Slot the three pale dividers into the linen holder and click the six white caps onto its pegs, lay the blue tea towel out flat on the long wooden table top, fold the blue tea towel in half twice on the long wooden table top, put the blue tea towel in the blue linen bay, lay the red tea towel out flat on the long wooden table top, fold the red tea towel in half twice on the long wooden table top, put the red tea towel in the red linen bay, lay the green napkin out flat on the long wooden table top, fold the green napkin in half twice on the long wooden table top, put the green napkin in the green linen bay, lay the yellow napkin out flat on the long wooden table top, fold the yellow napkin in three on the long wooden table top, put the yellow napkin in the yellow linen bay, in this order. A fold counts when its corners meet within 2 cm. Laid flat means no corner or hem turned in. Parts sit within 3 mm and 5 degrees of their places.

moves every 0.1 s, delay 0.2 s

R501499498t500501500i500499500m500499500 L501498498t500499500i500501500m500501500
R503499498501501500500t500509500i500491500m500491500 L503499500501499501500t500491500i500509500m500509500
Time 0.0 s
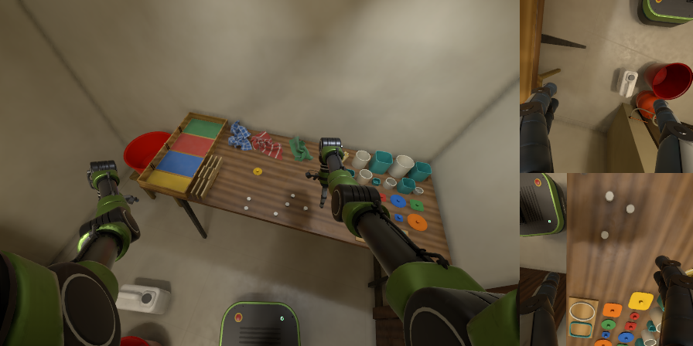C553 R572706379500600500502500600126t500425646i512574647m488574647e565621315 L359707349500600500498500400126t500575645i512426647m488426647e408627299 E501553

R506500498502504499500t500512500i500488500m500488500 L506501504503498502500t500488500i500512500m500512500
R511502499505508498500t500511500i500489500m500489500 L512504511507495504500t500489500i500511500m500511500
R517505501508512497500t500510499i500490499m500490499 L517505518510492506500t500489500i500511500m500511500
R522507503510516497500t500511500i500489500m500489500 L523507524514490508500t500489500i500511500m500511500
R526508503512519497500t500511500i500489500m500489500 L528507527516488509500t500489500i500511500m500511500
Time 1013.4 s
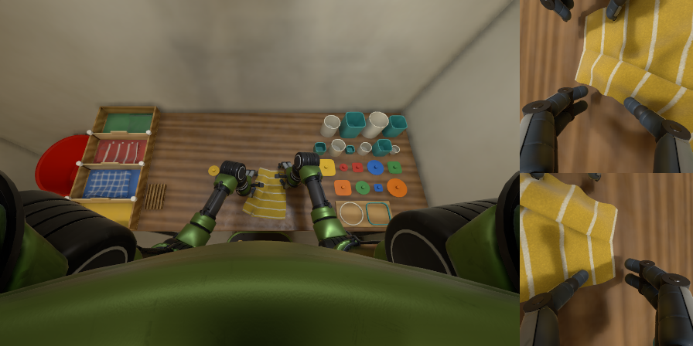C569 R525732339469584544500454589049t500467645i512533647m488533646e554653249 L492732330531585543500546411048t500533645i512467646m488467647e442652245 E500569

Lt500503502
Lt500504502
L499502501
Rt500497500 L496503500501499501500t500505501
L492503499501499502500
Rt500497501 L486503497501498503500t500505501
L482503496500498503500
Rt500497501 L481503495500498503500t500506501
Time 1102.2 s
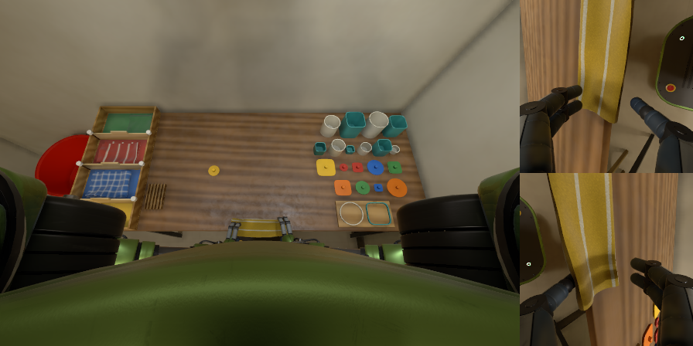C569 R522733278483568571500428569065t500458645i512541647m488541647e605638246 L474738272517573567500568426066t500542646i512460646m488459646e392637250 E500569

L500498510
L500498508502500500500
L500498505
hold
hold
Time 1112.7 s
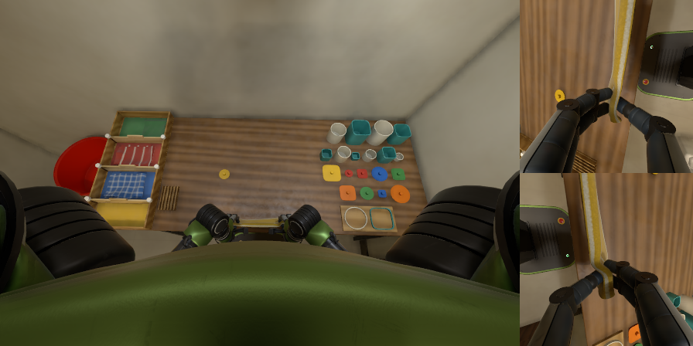C569 R520716279482590541499459591000t500492647i512505649m488505648e585640211 L471716279517590540500541409000t500516644i512500646m488499646e409639206 E500569

B505564521
B505564521
B506563521
B505561520
B505556518
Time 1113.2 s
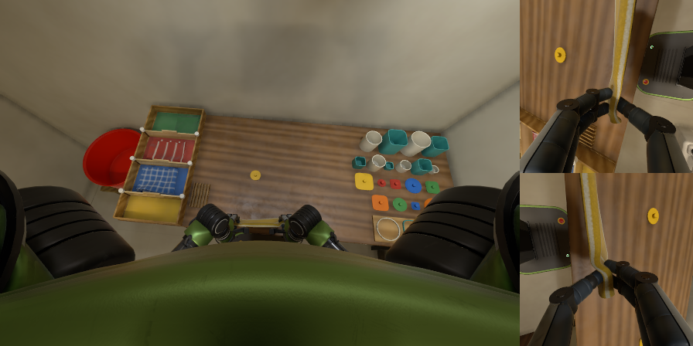C569 R520717282482590540499459591000t500492647i512505649m488505648e586641214 L471718282517590540501541409000t500516644i512500646m488499646e410641210 E500569

B504549516
B504540513
B503531510
B502520507
hold
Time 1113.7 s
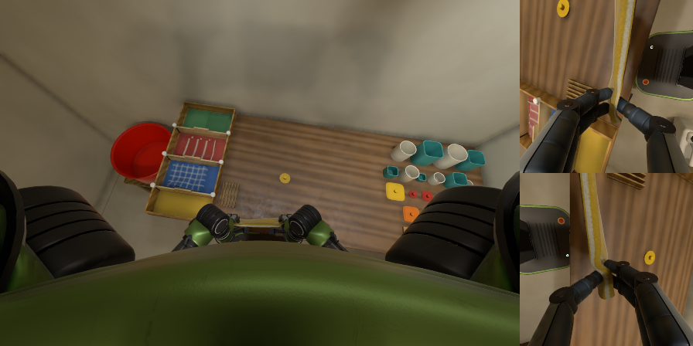C569 R522715279483590541500459591000t500492647i512505649m488505648e588639210 L473715280518590540500541409000t500516644i512500646m488499646e412638208 E500569

hold
hold
hold
hold
hold
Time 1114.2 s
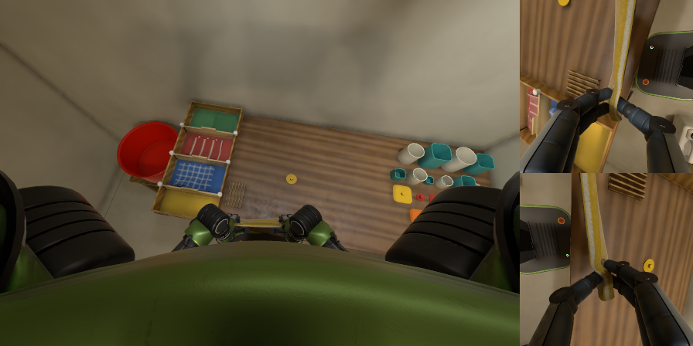C569 R523715278483590541501459591000t500492647i512505649m488505648e588639209 L474716280518590540499541409000t500516644i512500646m488499646e411639208 E500569

R494500503500501500500 L495500504500501500500
R492500506500502500500 L492500508500502500500
R487500511500503500500 L487499516500503501500
R481500516499505500500 L480499522499504501500
R474501522499507501500 L473500529499506502500
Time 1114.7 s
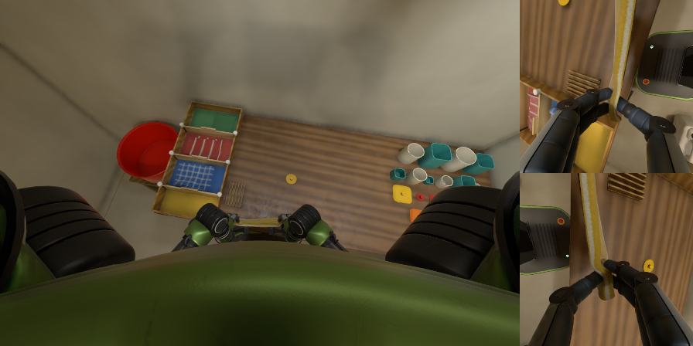C568 R520718282483590541499459591000t500492647i512505649m488505648e587642214 L471718282517590540501541409000t500516644i512500646m488499646e413642208 E500569

R467501527499508501500 L467501533499507502500
R462501529499508501500 L462501535499508502500
R459500528499508501500 L459500535499508502500
R457499525499507501500 L456500533499507502500
R455498521499506501500 L454500529
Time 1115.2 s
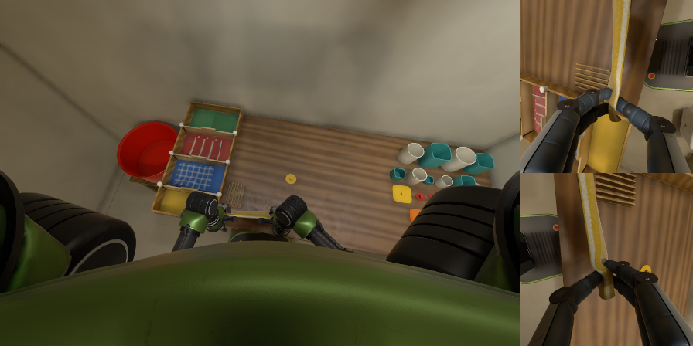C568 R509718290485590541507459591000t500492647i512505649m488505648e580649224 L461718293519591538493540409000t500516644i512500646m488499646e431645205 E500569

R452498517 L451501524500503501500
R450499512 L449501520500502501500
R448500509500501500500 L447501516
R447500506t500510496i500490496m500492497 L447500513
R446499504499500500500t500511495i500489495m500491496 L447499509499500501500
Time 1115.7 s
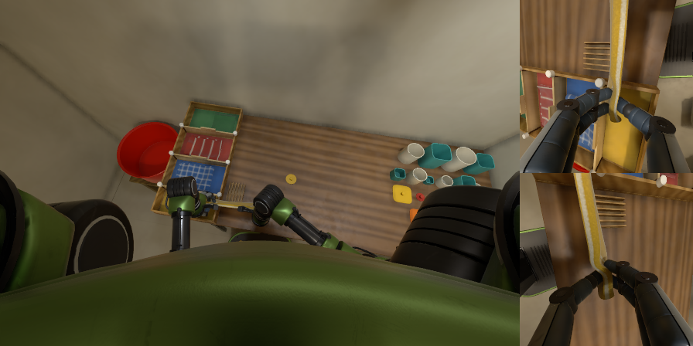C568 R492718298488590541514460591000t500492647i512505649m488505648e569655238 L443719303521591536486539409000t500516644i512500646m488500646e448650215 E500569

R446499502t500512495i500488495 L447498506
R445500500498500501500t500513494m500490495 L446497503498500502500
R445500498497500501500t500514493i500487494m500489495 L446496500497500502500
R445500496496500502500i500486494 L447498497496500502500
R446499494496500502500 L448500494496499502500
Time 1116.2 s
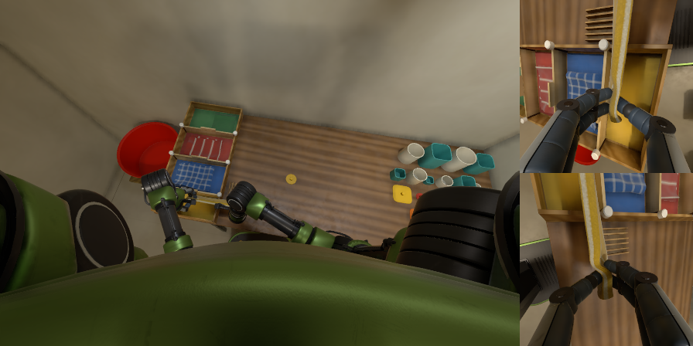C568 R471718299488591541514461591000t500492647i512505649m488505648e555657249 L423718307521591535485538409000t500516644i512500646m488500646e454654227 E500569

R449501493496500501500 L450503493496499501500
R453503493496500501500 L453504492496500501500
R457506492496500501500 L457507492495500501500
R462510492495500501500 L462510491495500502500
R466512491496500501500 L466513491495500502500
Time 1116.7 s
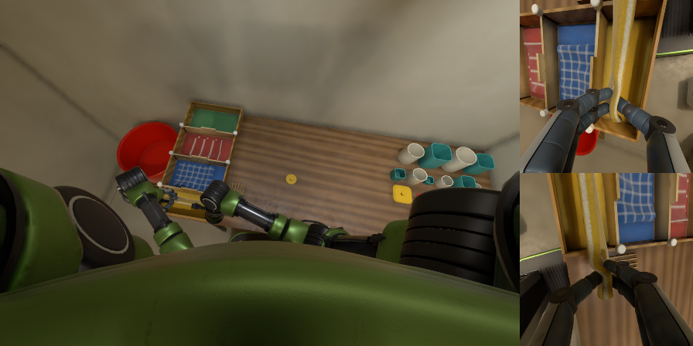C568 R451719297488592536515466593000t500493646i512505649m488505648e539656257 L403719305520593531485534407000t500516644i512500646m488500646e451656239 E500569

R469514490496500502500 L469514491496500502500
R473513490496499502500 L472514492
R478512492 L476513493497500501500
R483509494497500501500 L481510494
R488507495t500513494i500488494 L487507496498500501500
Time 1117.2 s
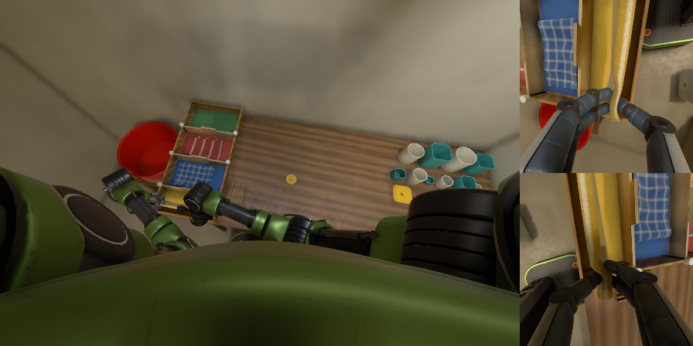C569 R439721293487594531518471594000t500493646i512505649m488505648e528650258 L391721301519595525483528406000t500516644i512500646m488500646e446654245 E500569

R493504497t500509496i500490496m500492497
Ri500491496m500493497 L497501498499500501500
hold
hold
hold
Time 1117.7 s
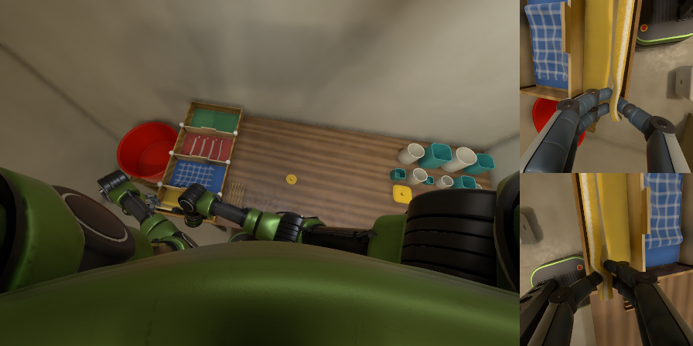C569 R434724291487595529518474595000t500492647i512505649m488505648e523648260 L386724300519596523482526405000t500516644i512500646m488500646e443654248 E500569

hold
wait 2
R502498498 L502498499
R503498498
hold
L502499499
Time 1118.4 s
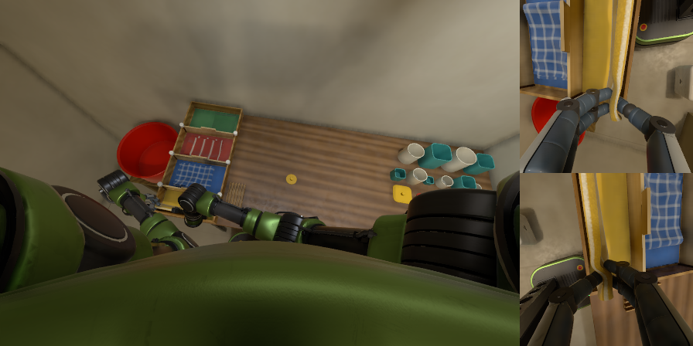C569 R434724291487595529518474595000t500492647i512505649m488505648e523648260 L385724300518596522482526405000t500516644i512500646m488500646e443654248 E500569

hold
hold
hold
R501503500498500500500 L501502500498500500500
R502507501497500501500 L502506501497500501500
R502511503494500501500 L502510503494500501500
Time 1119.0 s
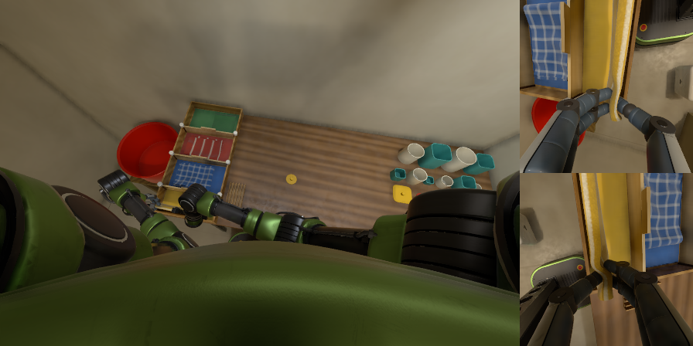C569 R434724291487595529518474595000t500492647i512505649m488505648e523648259 L386724300518596522482526405000t500516644i512500646m488500646e443654248 E500569

R502514504493500502500 L503514504493500501500
R502515504492500502500 L502515505492500502500
R502516503491500502500 L502516505492500502500
R502515503492500501500 L503515504492500502500
R502513502493500501500 L502514503493500501500
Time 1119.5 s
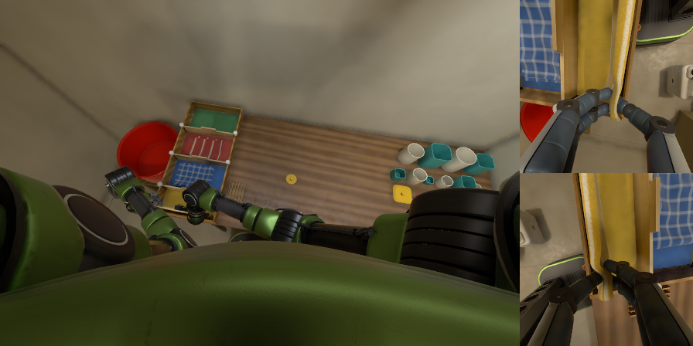C569 R434729292485597521518482597000t500492647i512505649m488505648e521647262 L386729301517598514482517403000t500516644i512500646m488500646e440654250 E500569

R502512501495500501500 L502513502494500501500
R502512501495500501500 L501512501495500501500
R502510502 L501509502
R502509503497500501500 L501508504
R503507505 L502506506499500500500
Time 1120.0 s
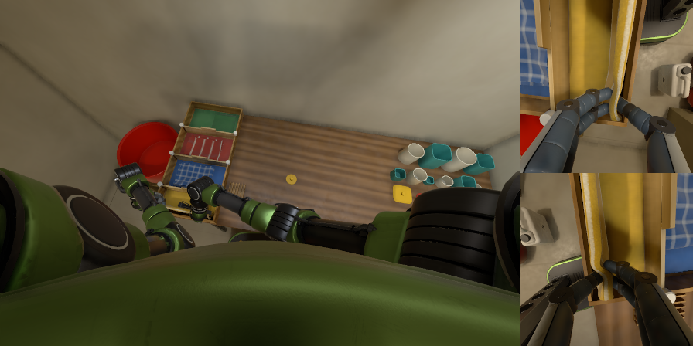C569 R435734293484598513519491598000t500492647i512505649m488505648e518645265 L387735302515599506482508402000t500516644i512500646m488500646e437654254 E500569

R502505507 L502505507
R502503508 L502503507
R502503506 L502503506
R502501504
hold
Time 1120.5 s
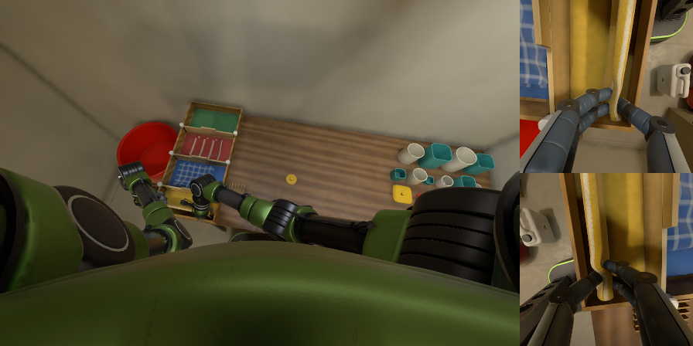C569 R435737295483598510519493598000t500492647i512505649m488505648e516644268 L387737305515599504482507402000t500516644i512500646m488500646e435653257 E500569

hold
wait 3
R502500500 L501500501
R502501501 L502501502
R502502504 L502502504
R502503506 L502503506
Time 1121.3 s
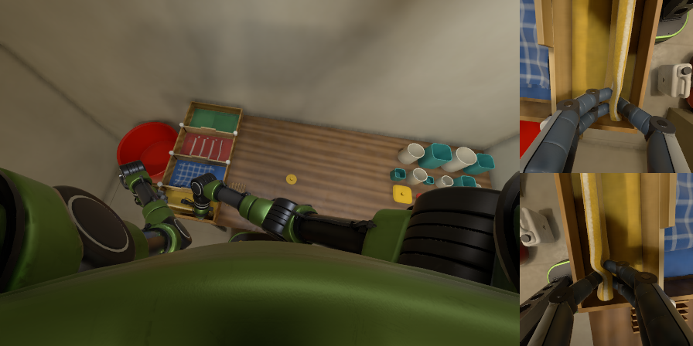C569 R436737296483598511519493598000t500492647i512505649m488505648e516643269 L387738306515599504482507402000t500516644i512500646m488500646e435653258 E500569

R502504507 L502503506
R502505506 L502504506
R502506504501500500500 L502505505501500500500
R502505503 L501505504
R501504503502500500500 L501504503
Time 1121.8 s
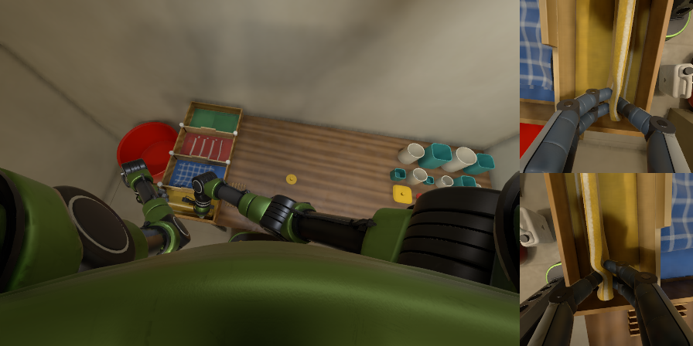C569 R436739299483598511519493598000t500492647i512505649m488505648e514642271 L388739308515599504482507402000t500516644i512500646m488500646e433653260 E500569

R502503503 L501503502501500500500
L501502502
L501501501501500500500
L501500500
R501500499
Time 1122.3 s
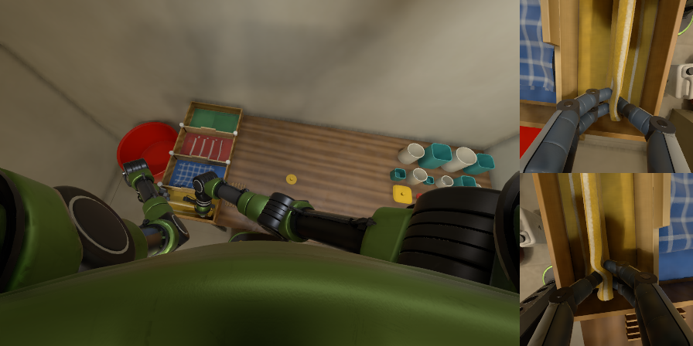C569 R436741300483598512519491598000t500492647i512505649m488505648e513641272 L388741310515599505482508402000t500516644i512500646m488500646e433653261 E500569

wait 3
Rt500508496
Rt500504498i500497497m500498498 Lt500494498i500501498m500501498
Rt500495499i500506498m500507499 Lt500499500i500490500m500490500
Rt500490499i500512498m500512499 Lt500503501i500483500m500483501
Rt500488500i500513499m500513500 Li500483501m500483502
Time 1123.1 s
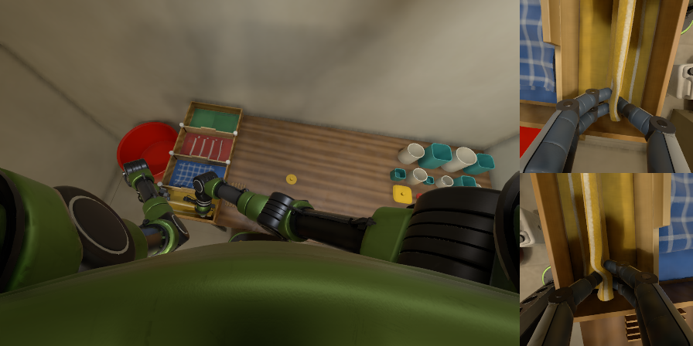C569 R436741300483598512519491598000t500492646i512505648m488505647e513641272 L388741310515599506482509402000t500516644i512499646m488499646e433653261 E500569

Rt500492500i500509500m500509500 Li500489501m500489501
Rm500504500 Lm500496500
Li500499500
hold
hold
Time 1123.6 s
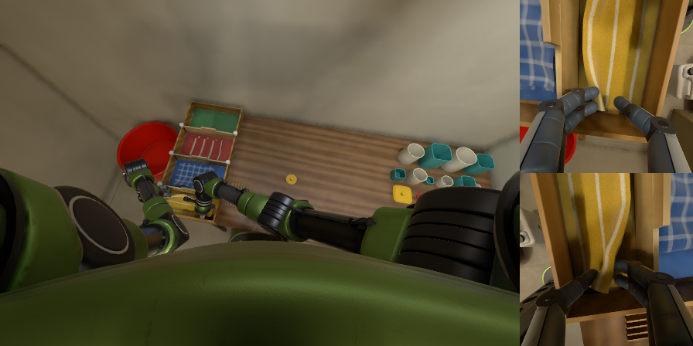C569 R436741300483598512519491598020t500481646i512518647m488518647e513641272 L388741310515599506482509402020t500519645i512482647m488482647e433653261 E500569

hold
R501498500 L501497500
R502497501501500500500 L502496501501500500500
R502495503502500500500 L502494503
R502493504502500499500 L502493504502500500500
R502492505503500499500 L502491505503500500500
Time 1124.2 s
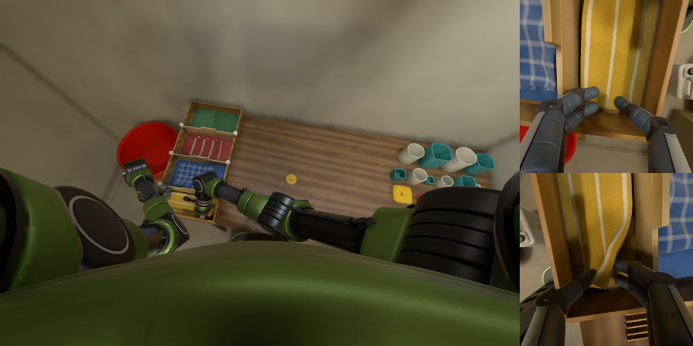C569 R436741300483598512519491598020t500480646i512518647m488518647e513641272 L388741310515599506482509402020t500519645i512482647m488482646e433653261 E500569

R502490506503500499500 L502491506503500499500
R502490507503500500500 L502490507503500499500
R502489507504500500500 L502489507504500499500
R503489507505500499500 L502488507505500499500
R503488507506500499500 L502488507506500499500
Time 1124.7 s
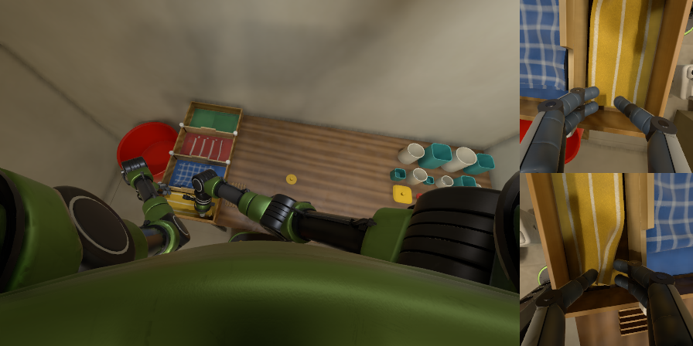C569 R437738303484598516519488597020t500480646i512518647m488518647e515642271 L388738312516598509482512402020t500519645i512482647m488482646e433653260 E500569

R503486507507500499500 L503487507507500499500
R502485507508500499500 L503486506508500499500
R502483504510500498500 L502484504510500499500
R501481502511500498500 L501482502511500498500
R501481500511500498500 L500482499511500498500
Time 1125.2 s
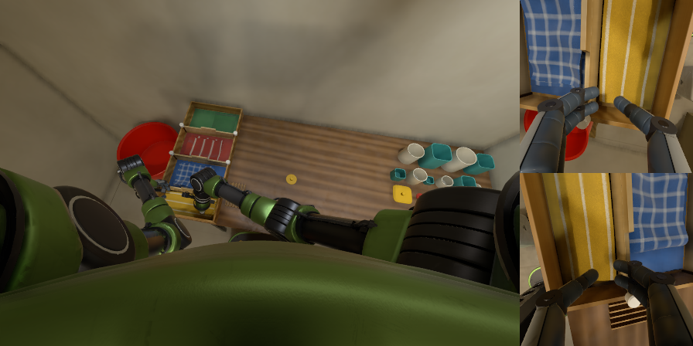C569 R437733306485596523518480596020t500480646i512518647m488518647e518644269 L389734316517597517482520404020t500519645i512482647m488482646e435653258 E500569

R501484499510500498500 L500484498510500498500
R500488499 L500488498507500499500
R501494499504500499500
R501497499
hold
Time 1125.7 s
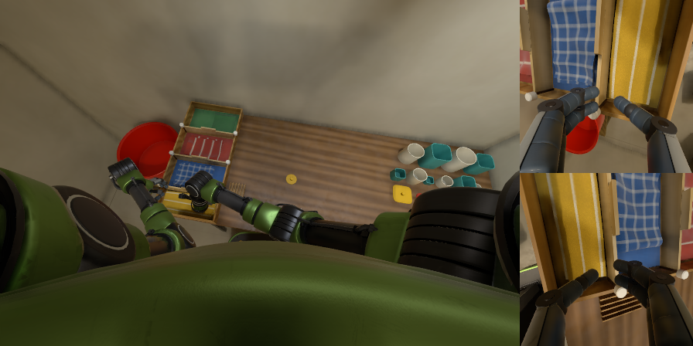C569 R437727307488593535518467593020t500480646i512518647m488518647e521647264 L389728317520594529483533407020t500519645i512482647m488482646e438654253 E500569

hold
hold
R502497497501500500500t500496500i500504500m500504500 L500497497501500500500t500505500i500496500m500495500
R504495496t500488500i500513500m500513500 L499495495t500513500i500487500m500487500
R508491492502500500500t500480500i500521500m500520500 L497491491503500500500t500521500i500479500m500479500
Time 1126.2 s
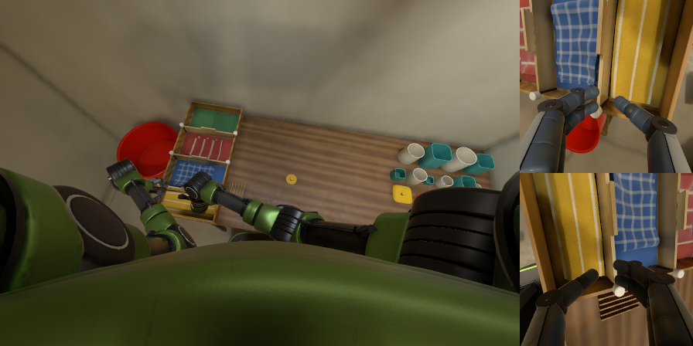C569 R438726307488592537517466592020t500480646i512518647m488518647e521647264 L389727317520593530483534407020t500519645i512482647m488482646e438654253 E500569

R512487489502500500500t500475500i500526500m500525500 L496487488504499501500t500525500i500474500m500474500
R517482485503500499500t500473500i500527500m500527500 L494483484505499501500t500527500i500473500m500473500
R521478482504500499500t500479500i500522500m500522500 L493480480506499501500t500521500i500479500m500478500
R526477479504500499500t500487499 L492479478506499501500
R530478477504500499500i500506499 L492480475505499501500
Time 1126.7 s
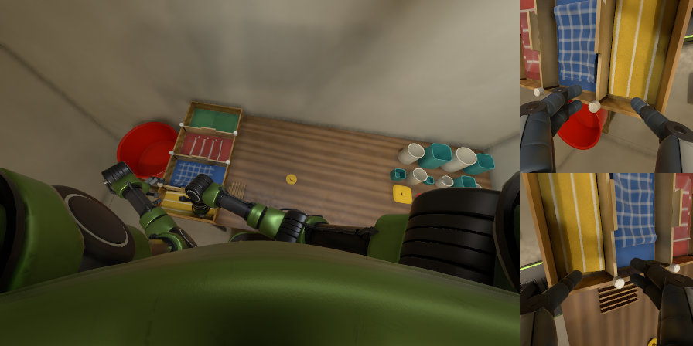C569 R440723304488592539517464592073t500454646i512545647m488544647e526649261 L387724314519592534483537409074t500546646i512455647m488455647e441654250 E500569

R535480475 L491483475504499501500
R540483473503500499500 L491486473503500501500
R546486470 L491489473502500501500
R551488468 L491491472
R555489468 L492492472
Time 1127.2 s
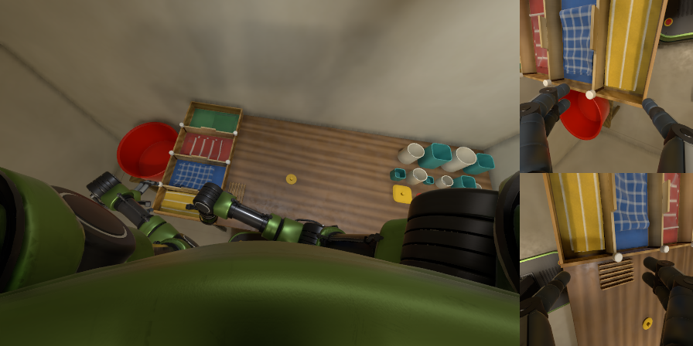C569 R452715296489590543517459590099t500441645i512558647m488558647e540653253 L383717305518590540484543411099t500559646i512443647m488442647e445654246 E500569

R556489469501501499500 L491492471500499501500
R556490469 L491492471
R556490469 L491493471
R556491469501500499500 L491493472500500501500
R555491468 L491493472
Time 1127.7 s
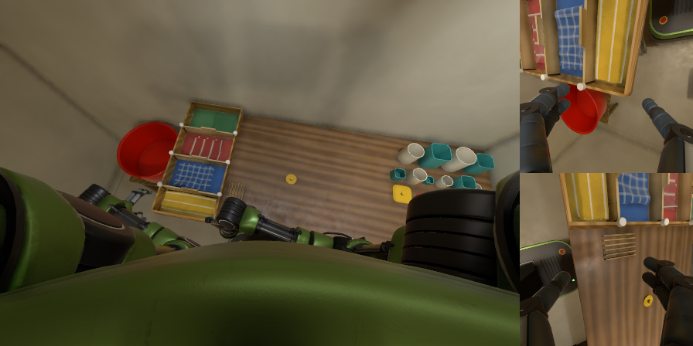C568 R470713286489589544515458589100t500441645i512558646m488558647e560657248 L378716294516589542486544411100t500559646i512443647m488442647e447657246 E500569

R555491469501500499500 L491493471500500502500
R554491469 L491493471
R550492472 L492493473
R544493475501500500500 L493494476
R534495480 L494496481
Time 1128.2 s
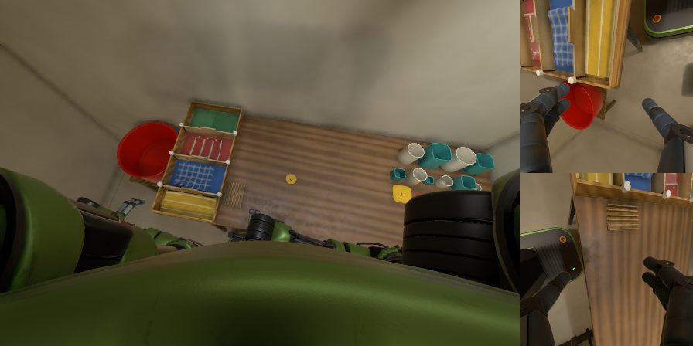C568 R491710274490589545514457589100t500441645i512558646m488558647e583652243 L374714283515589542486544411100t500559646i512443647m488442647e449657246 E500569

R525496486 L495497487
R515498491
L498499496
hold
L500500499500499500500
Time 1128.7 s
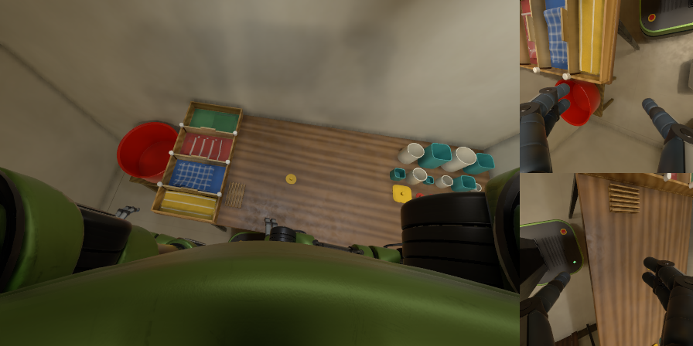C568 R504707267490588546514456589100t500441645i512558646m488558647e597645243 L371712277514590542485544411100t500559646i512443647m488442647e449657247 E500569

hold
hold
hold
hold
hold
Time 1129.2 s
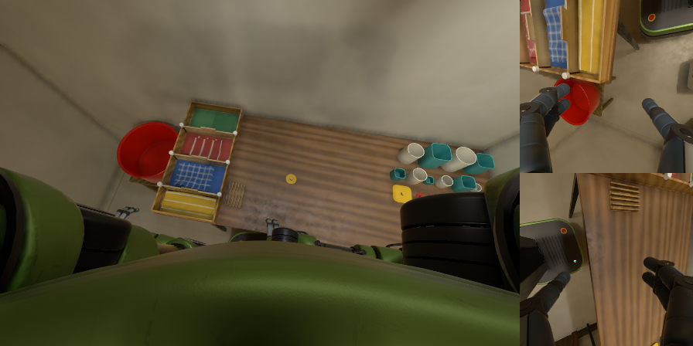C568 R505708267490588546514456589100t500441645i512558646m488558647e598645244 L372712276514590542486544411100t500559646i512443647m488442647e449657247 E500569

R499500500
hold
hold
hold
hold
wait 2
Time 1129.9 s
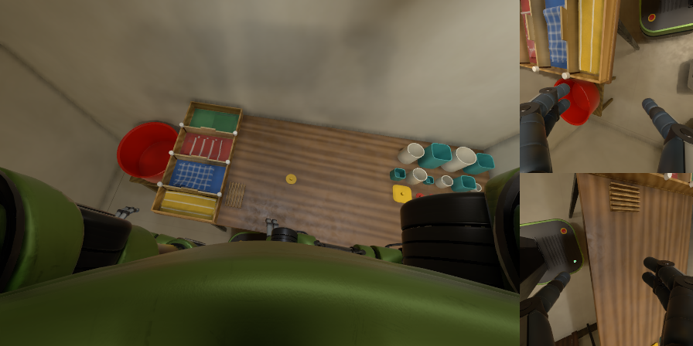C568 R505708267490588546514456589100t500441645i512558646m488558647e598645244 L372712276514590542486544411100t500559646i512443647m488442647e449657247 E500569

hold
hold
hold
hold
hold
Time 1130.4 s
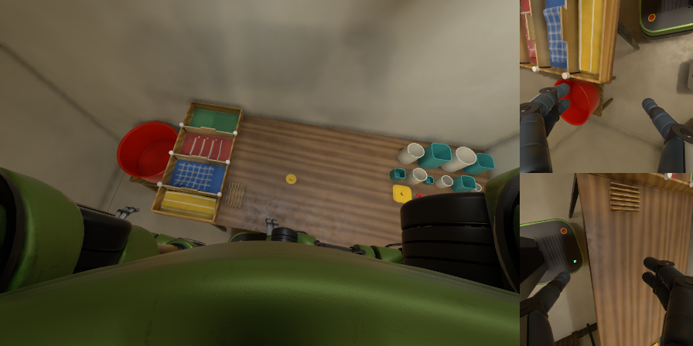C568 R505708267490588546514456589100t500441645i512558646m488558647e598645244 L371712276514590542486544411100t500559646i512443647m488442647e449657247 E500569

done
